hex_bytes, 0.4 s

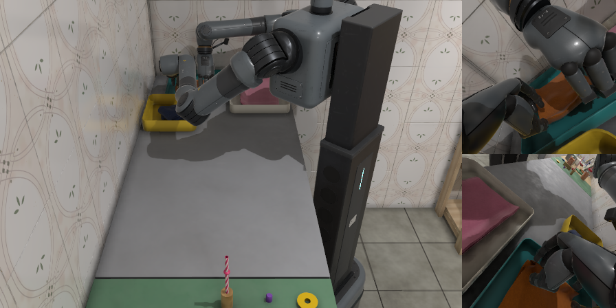R -89 865 1710, 0 97 24, 0 24 -97, 24, tips 17 26 124, 25 67 125, 6 67 125, -14 67 121. L -211 866 1709, 0 97 24, 0 24 -97, 23, tips 17 -27 123, 25 -67 125, 6 -66 125, -14 -66 121. Base. Camera 1734, 0 58 82, 100 0 0

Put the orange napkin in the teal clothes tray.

7FA75D6366777FD7FFBEA8008008008008008008008008008008008007F875562567B8037FFC36800800800800800800800800800800800800800800800
